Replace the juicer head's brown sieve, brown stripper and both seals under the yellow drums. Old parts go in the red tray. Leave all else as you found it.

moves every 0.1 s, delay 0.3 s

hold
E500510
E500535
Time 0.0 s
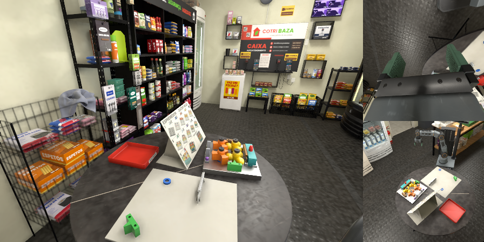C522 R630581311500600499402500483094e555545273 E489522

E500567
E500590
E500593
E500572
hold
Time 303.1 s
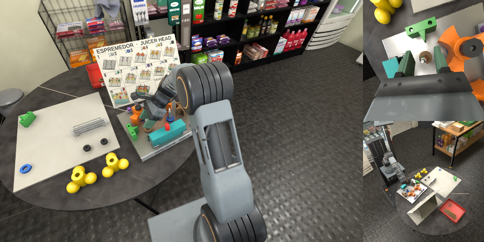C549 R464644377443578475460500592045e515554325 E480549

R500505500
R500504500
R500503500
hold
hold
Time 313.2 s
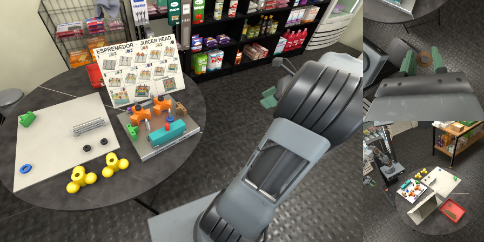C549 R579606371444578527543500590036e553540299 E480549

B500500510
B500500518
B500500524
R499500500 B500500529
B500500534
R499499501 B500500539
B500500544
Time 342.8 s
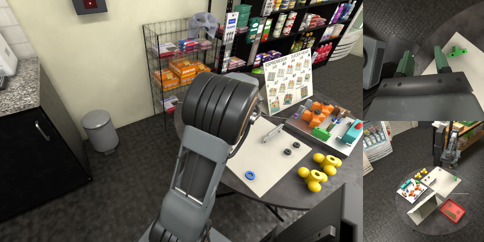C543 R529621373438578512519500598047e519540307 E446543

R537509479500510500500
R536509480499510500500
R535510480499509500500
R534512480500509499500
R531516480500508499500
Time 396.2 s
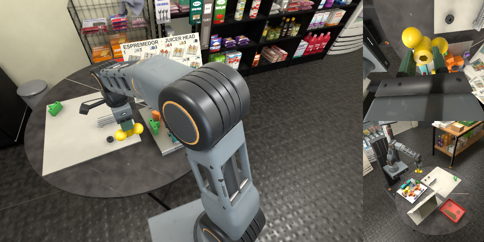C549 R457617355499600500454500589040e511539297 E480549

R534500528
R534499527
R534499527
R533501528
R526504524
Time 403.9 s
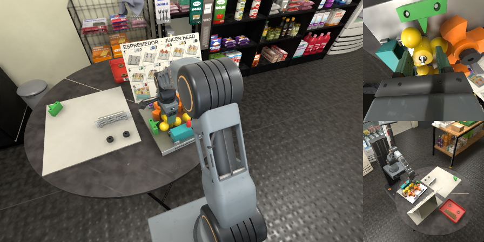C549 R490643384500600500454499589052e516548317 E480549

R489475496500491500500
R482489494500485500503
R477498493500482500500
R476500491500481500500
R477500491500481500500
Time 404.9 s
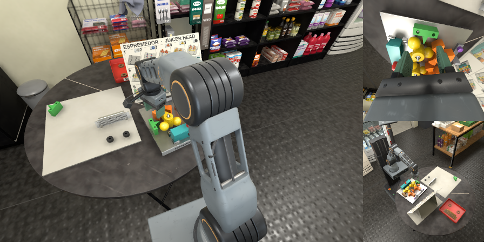C549 R476629379499600501423499564055e513544311 E480549

R475499493500481501500
R476499492500481501500
R477500492500481500500
R477502492500481500500
R478504495500481500503
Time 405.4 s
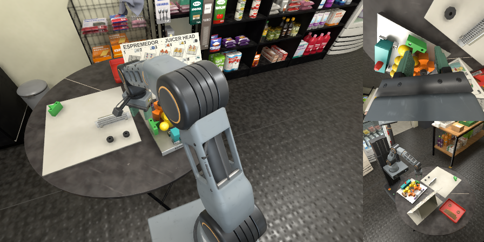C549 R463629376499600500406500534048e507546311 E480549

R480506496500481500497
R480507496500482500500
R480508496500482501500
R479508497500481501506
R479507497500481500500
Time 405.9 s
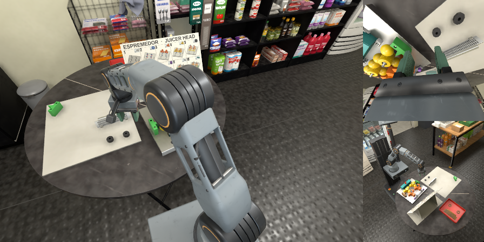C549 R451630373500600500400500499048e501549312 E480549

R479507496500481500500
R479508495500481500500
R480508496500481500500
R479508495500481500503
R479507495500482501500
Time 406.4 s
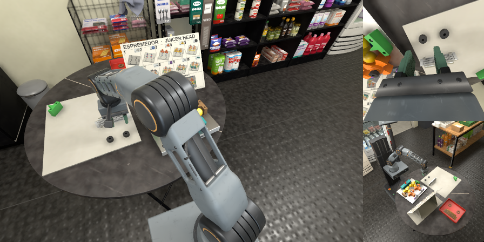C549 R440634371500600499406499465044e495554313 E480549

R479509495500482501500
R481512496500482500500
R484516497500482500496
R490522498500485500500
R496526499500489500500
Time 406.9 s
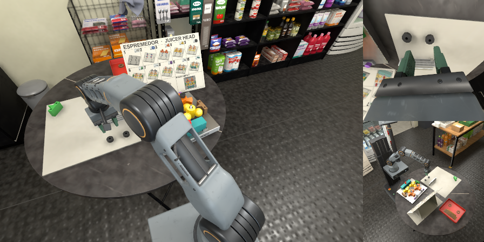C549 R429639369499600499424499435047e488560315 E480549

R499525499500493500500
R500519500500495501500
R501512500500497501500
R501506501500498500500
hold
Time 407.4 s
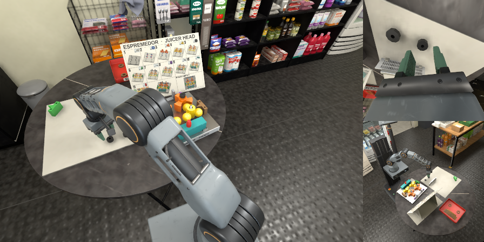C549 R424650368500600499441499419043e483566317 E480549

R500501500
hold
hold
R500502501500500500503
R501505501500500500497
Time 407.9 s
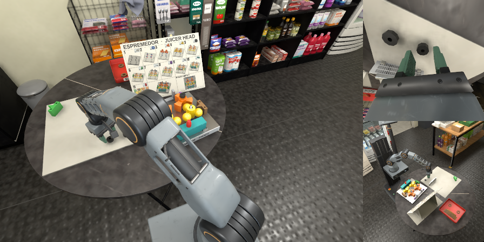C549 R424654368500600499444499417043e483567317 E480549

R501510501
R500512501500499500496
R500512502501499500506
R500510502
R500507501
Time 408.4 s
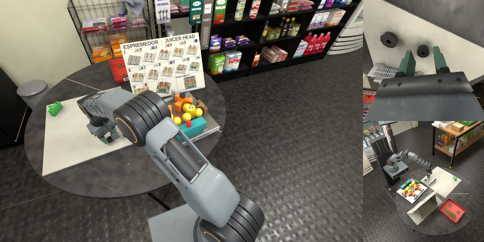C549 R424657368500600499445499417044e482568318 E480549

R500505501
R500503500500499500500
R501502500
R500501500
hold
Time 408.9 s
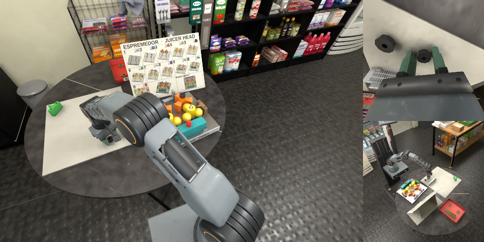C549 R424661369500600500445500416039e481571319 E480549

R500500500
hold
R500500500500500500461
hold
hold
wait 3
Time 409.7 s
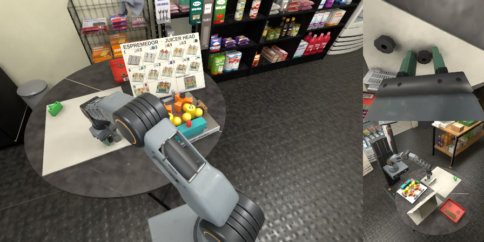C549 R424661369500600500446500416033e481571319 E480549

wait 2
R500492500500499500500
R500483500500497500500
R501472499500495500500
R502467499500493500500
R507469501500488500500
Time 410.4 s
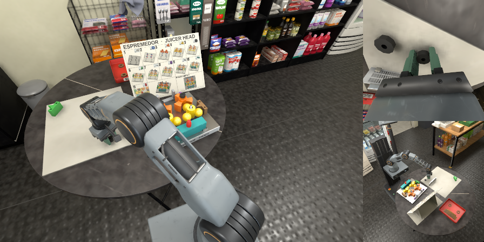C549 R424660369500600500446500416027e481571319 E480549

R513475503499484500500
R517478504499482500500
R518479505500481500500
R519480505500481500500
R520481505500481499500
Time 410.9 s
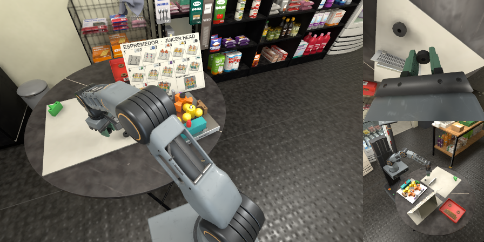C549 R427646369500600499462499407027e486563316 E480549

R520480504500481499500
R519480505500481500500
R519482506500481500500
R520484506500481500500
R521489506500482500500
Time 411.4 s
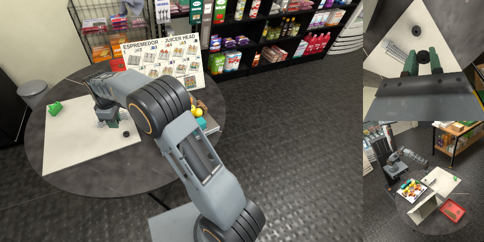C549 R437635371500600500497500400027e493556314 E480549

R522494505500482500500
R522498505500481499500
R522499505500481500500
R522500506500481500500
R522500507500481500500
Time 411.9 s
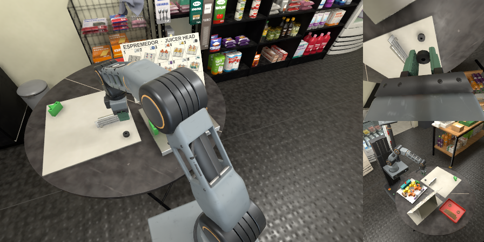C549 R448628374500600499531499405027e500550312 E480549

R523500508500481499500
R524501508500481500500
R523500508500481500500
R523500507500482500500
R523499506500482500500
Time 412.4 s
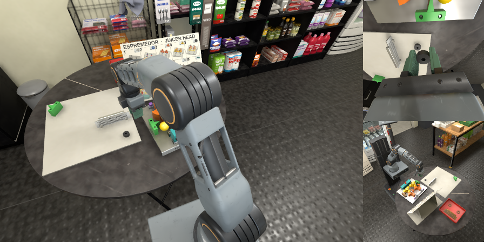C549 R459628377501600499562499421027e506548312 E480549

R523499505500481500500
R523500505500481499500
R523500506500481499500
R523499507500481500500
R523498507500481500500
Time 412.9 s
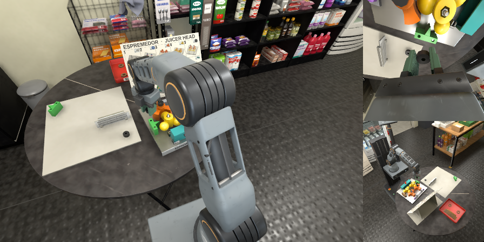C549 R471628380500600500585500447027e511546312 E480549

R523499506500481500500
R522501505500482500500
R518505505500484500500
R512509504501486500500
R506512502500490500500
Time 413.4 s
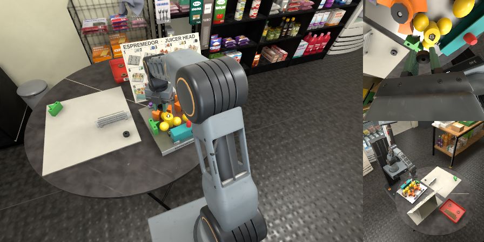C549 R484627383501600500598499479027e516544312 E480549

R502512501500493500500
R501510501500496500500
R501506500500498500500
R500502500500499500500
hold
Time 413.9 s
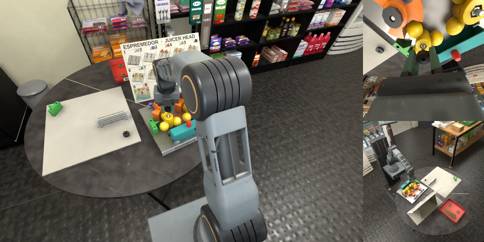C549 R489632385500600500600500502027e517545314 E480549

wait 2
R500500500
R499501499
hold
R499502499
hold
R499501499
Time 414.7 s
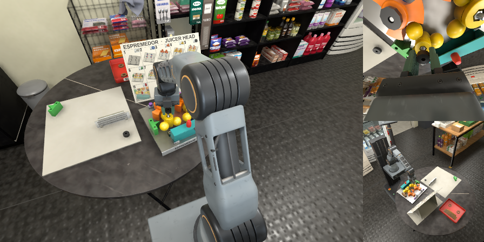C549 R489634385501600500600499504027e517545314 E480549

hold
R500500499501499500500
hold
R500500500500500500500
hold
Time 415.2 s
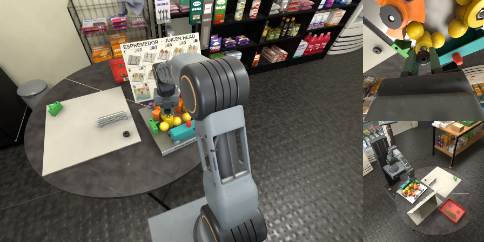C549 R489634384501600500600499504027e517545314 E480549

hold
hold
R501501500
R501502500
R500503500
hold
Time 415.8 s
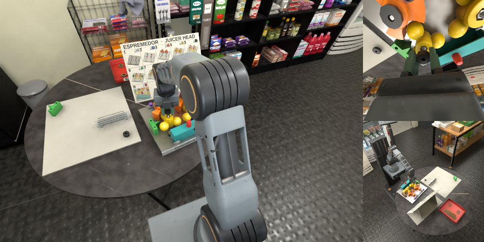C549 R489635384501600501600499504027e517545314 E480549

R500502501
hold
R501502501
hold
R500502500
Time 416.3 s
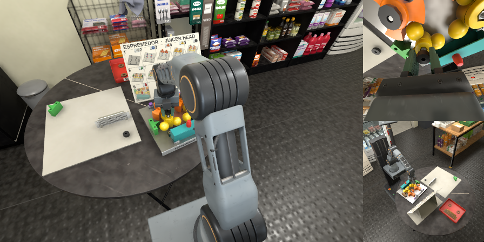C549 R489636384501600501600499504027e517546314 E480549

hold
R501503500
hold
hold
hold
hold
R500503500
R500503499
R499503499
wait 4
R499503499499515500500
R499503499499529500500
R500503499500536500500
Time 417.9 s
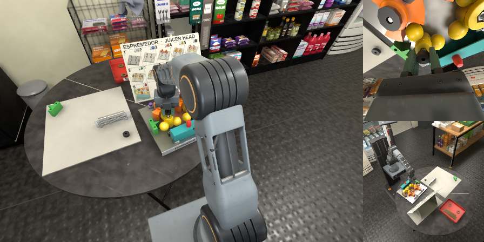C549 R489636385501600501600499504027e517546315 E480549

R500503499500536500500
R500503499500536500500
R500501500500536500500
R500499499500536500500
R500499500500533500500
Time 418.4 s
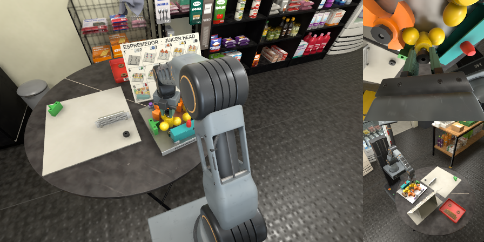C549 R489636385501600500591499459027e517546315 E480549

R500500500500521500500
R500500500500508500500
hold
hold
hold
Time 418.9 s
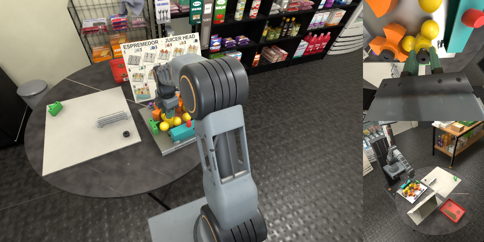C549 R489637385501600500555500416027e517546315 E480549

R500501500
R500502501
R500503501
R501503501
R501504500
R501503501
R500502501
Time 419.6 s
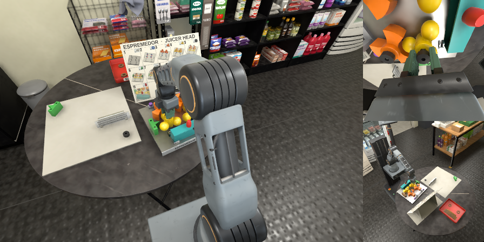C549 R489637385501600500554500416027e516546315 E480549

hold
hold
R500502501500522500500
R499502501500543500500
R499502501500552500500
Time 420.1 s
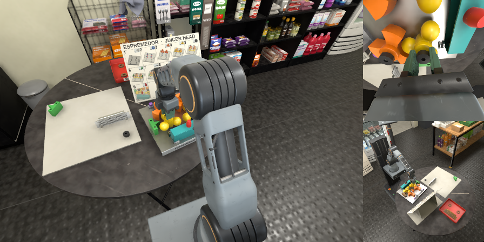C549 R489638385500600500554500416027e516546316 E480549

R500502500500553500500
R500502500500554500500
R501502500500553500500
R501502501500553500500
R501502501500554500500
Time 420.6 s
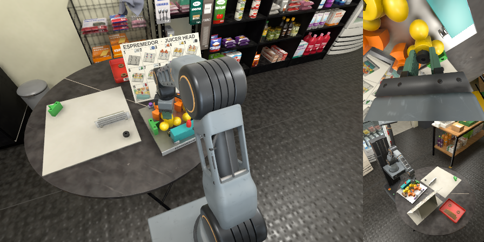C549 R489638385500600500479500402027e516546315 E480549

R501503501500554500500
R500503501500553500500
R500503501500553500500
R500503501500554500500
R500502501500554500500
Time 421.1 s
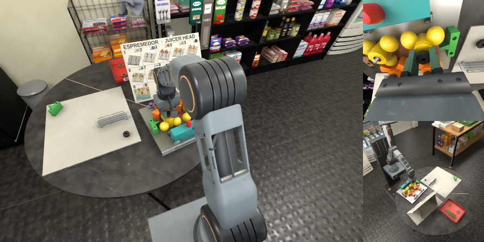C549 R490638385500600500408500461027e516546316 E480549

R500502501500553500500
R501502501500553500500
R501502501500554500500
R500502501500554500500
R500502501500553500500
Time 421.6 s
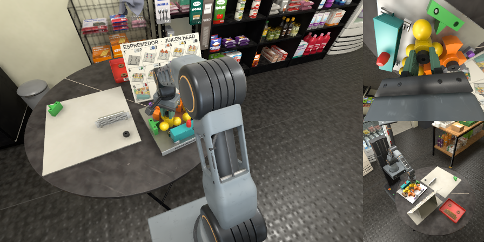C549 R490638385500600500415500553027e516546316 E480549

R500502501500553500500
R501501501500554500500
R501501501500554500500
R501501500500553500500
R501501500500553500500
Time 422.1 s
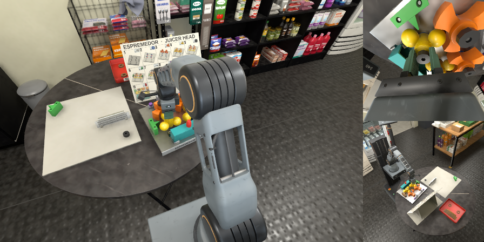C549 R490639384500600500496500600027e516546316 E480549

R501501500500550500500
R501501501500532500500
R501501501500513500500
hold
hold
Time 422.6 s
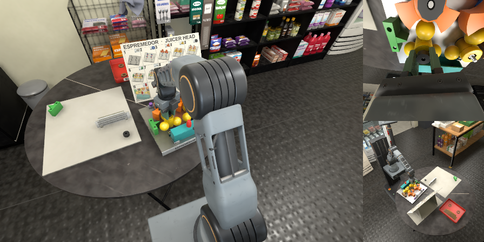C549 R490639384500600500576500565027e517546315 E480549

R501501501500500500514
R501501501500500500512
hold
hold
R500500500500497500500
R500500500500478500500
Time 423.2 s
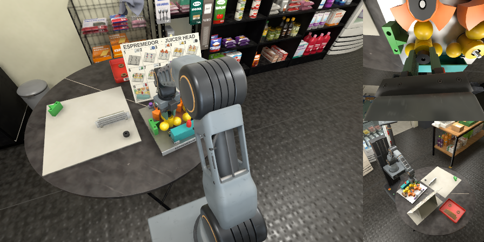C549 R490639384500600500579500561032e516546316 E480549

R500500500500458500500
R499500499500447500500
R499500499500445500500
R500500500500445500500
R500500500500445500500
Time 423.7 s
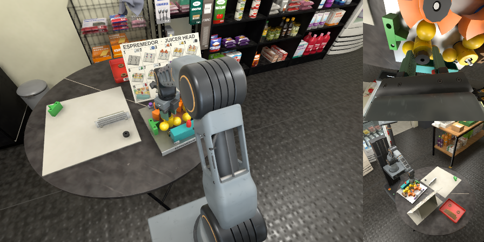C549 R490639384500600500557500582039e516546316 E480549

R500500500500445500500
R499500500500445500500
R500500500500446500500
R500500500500446500500
R500500500500445500500
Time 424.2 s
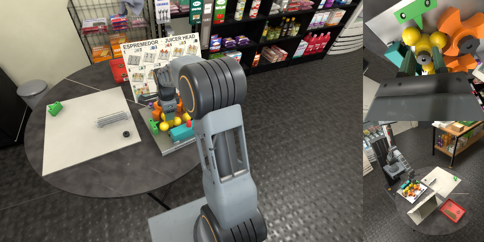C549 R490639384500600500462500592039e516546315 E480549

R500499501500445500500
R500499501500445500500
R500499500500445500500
R499500500500446500500
R499500500500446500500
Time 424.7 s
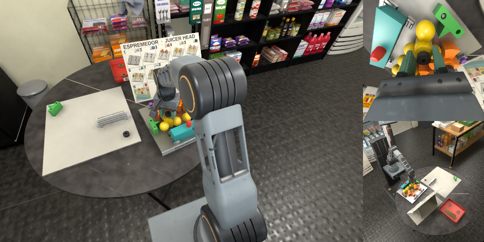C549 R490639385500600500402500518039e516546315 E480549

R500500500500445500500
R501500499500445499500
R500500500500445499500
R499500500500445500500
R500500500500445500500
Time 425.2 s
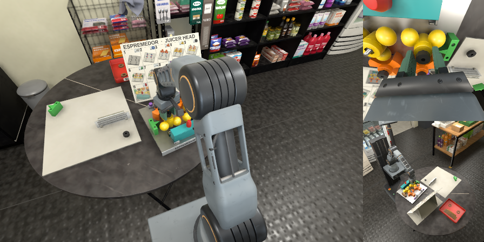C549 R490639385499600500432499427039e516546315 E480549

R501500500500446500500
R500500501500446500500
R500500501500445500500
R500499500500445500500
R500499500500445500500
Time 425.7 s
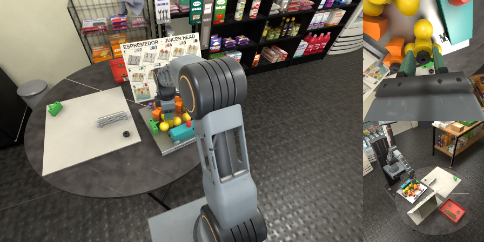C549 R489639385500600500525500403039e516546315 E480549

R500499500500445500500
R500500500500449500500
R500500499500468500500
R500500500500488500500
hold
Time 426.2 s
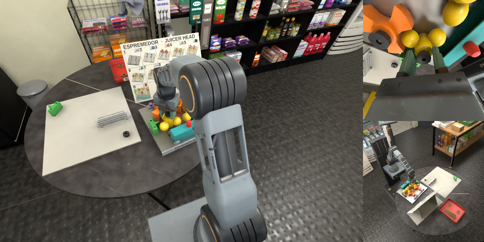C549 R489638385500600500595500469039e516546316 E480549

R500500500500500500461
hold
hold
hold
hold
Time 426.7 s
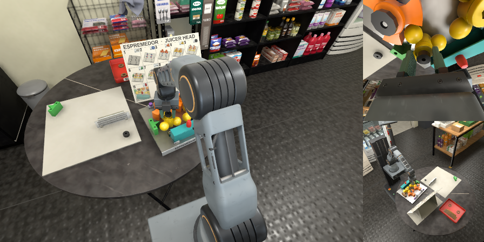C549 R489639384500600500600500497039e516546316 E480549

hold
hold
hold
R500500500500521500500
R500501500500542500500
R500501500500551500500
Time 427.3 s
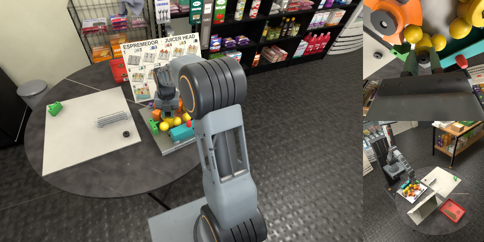C549 R489639384501600500600499497027e516546315 E480549

R500501500500551500500
R500501501500552500500
R500501501500552500500
R500501501500552500500
R500501501500551500500
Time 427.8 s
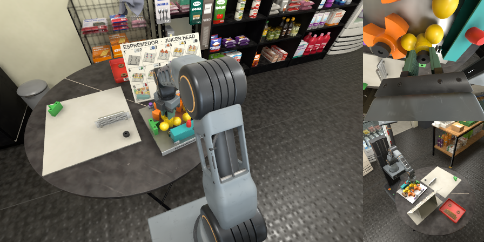C549 R489639385501600500570500429027e516546315 E480549

R500501501500551500500
R500501501500552500500
R500501500500552500500
R500501500500551500500
R500500500500551500500
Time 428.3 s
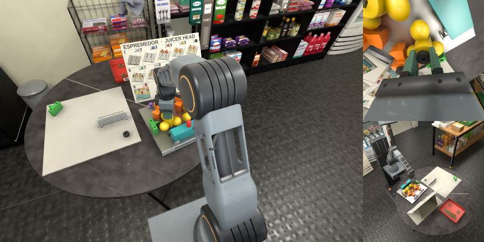C549 R490639385500600499484499401027e516546316 E480549

R501500500500552500500
R501500501500552500500
R501500501500552500500
R501500501500552500500
R501500501500551500500
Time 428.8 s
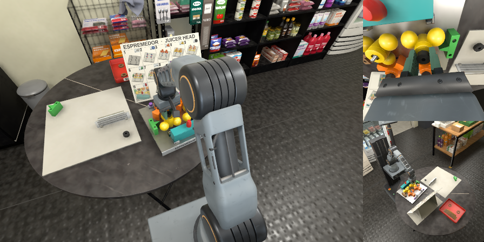C549 R490639385500600500411499455027e516546315 E480549

R501501501500551500500
R500501500500552500500
R500501500500552500500
R500501500500552500500
R500501501500552500500
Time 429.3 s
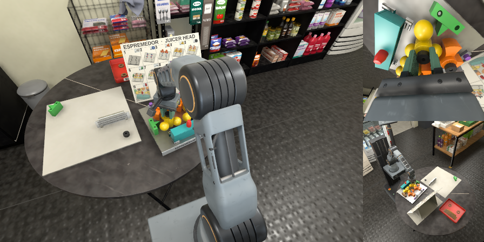C549 R490639385499600500411500546027e516546316 E480549

R500501501500551500500
R500501501500551500500
R500501501500552500500
R500501501500552500500
R500501501500551500500
